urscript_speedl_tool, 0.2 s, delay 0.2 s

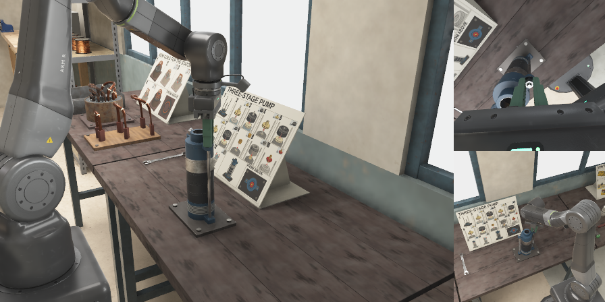R -45 364 986, 0 100 0, -14 0 -99, 12. Base. Camera 606, 0 37 93, 100 0 0

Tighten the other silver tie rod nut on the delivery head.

speedl(in_tool([0.000, 0.000, -0.004, 0.00, 0.00, 1.25]), a=5)
rq_move(255)
set_base([0.000, 0.000, 0.00])
